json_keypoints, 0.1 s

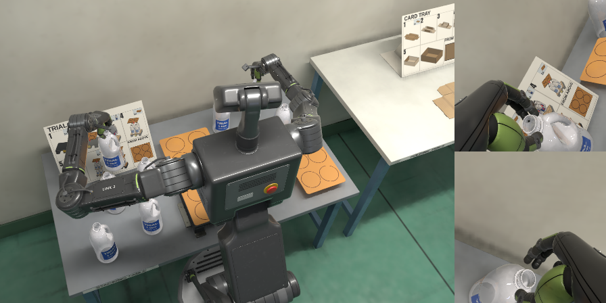R 678 -373 240, -1 0 -100, 98 -17 -1, 39, tips 15 22 124, 23 75 126, 6 76 125, -10 40 65, -21 39 59. L 512 358 348, 9 -1 -100, -83 55 -8, 20, tips 15 -30 124, 24 -65 125, 6 -65 125, -10 -43 56, -22 -42 51. Base. Camera -679 392 1684, 56 -26 -79, -38 -92 4
{"right": {"points": [679.0, -373.7, 359.6, 649.3, -368.0, 239.8, 707.3, -378.2, 239.4], "thumb": [15.4, 21.7, 124.1], "index": [23.4, 75.5, 125.6], "middle": [6.0, 75.7, 124.9], "ring": [-10.1, 40.1, 65.4], "little": [-21.4, 38.9, 59.1]}, "left": {"points": [500.9, 359.4, 467.3, 495.8, 369.2, 346.2, 528.8, 347.1, 349.6], "thumb": [15.2, -30.2, 123.6], "index": [23.7, -64.9, 125.3], "middle": [6.2, -65.3, 125.1], "ring": [-9.9, -43.2, 55.9], "little": [-21.8, -41.9, 50.6]}, "base": [0.0, 0.0, 0.000]}

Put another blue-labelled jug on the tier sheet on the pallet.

{"right": {"points": [679.1, -373.5, 354.4, 651.9, -368.3, 234.5, 705.5, -377.7, 234.3], "thumb": [15.4, 27.7, 123.1], "index": [23.4, 71.5, 124.5], "middle": [6.0, 71.7, 123.9], "ring": [-10.1, 40.1, 64.4], "little": [-21.4, 38.9, 58.1]}, "left": {"points": [494.0, 306.8, 474.6, 499.5, 309.1, 354.1, 520.8, 296.7, 357.4], "thumb": [16.0, -39.7, 121.0], "index": [22.8, -59.8, 124.0], "middle": [6.1, -60.6, 123.5], "ring": [-10.0, -43.4, 55.9], "little": [-21.1, -41.1, 51.3]}, "base": [-0.1, 0.0, 0.000]}
